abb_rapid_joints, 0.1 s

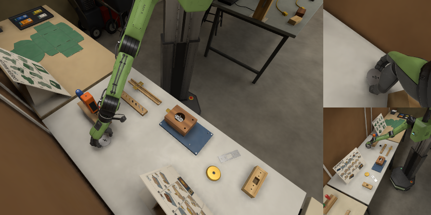R joints 26 28 45 -44 44, 552 -511 17, 1 -1 -100, 64 -77 2, 56, tips 15 12 125, 24 82 126, 6 83 126, -10 41 60. Torso joints 872. Base. Camera 901 -270 806, -54 8 -84, 13 99 1
MoveAbsJ [25.5,28.4,45.0,-44.1,44.2], vmax, fine, tool0;
g_MoveTo 56.0;
Set_thumb [15.1,11.7,124.6];
Set_index [23.7,82.3,125.7];
Set_middle [6.2,83.0,125.6];
Set_ring [-10.2,41.3,59.6];
Set_torso [872.3];
Set_base [0.0,0.0,0.0];

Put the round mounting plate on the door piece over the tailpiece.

MoveAbsJ [19.9,26.8,55.6,-48.5,44.0], vmax, fine, tool0;
g_MoveTo 39.0;
Set_thumb [15.2,16.6,124.5];
Set_index [23.5,80.4,125.6];
Set_middle [6.2,78.8,124.9];
Set_ring [-10.1,41.4,59.5];
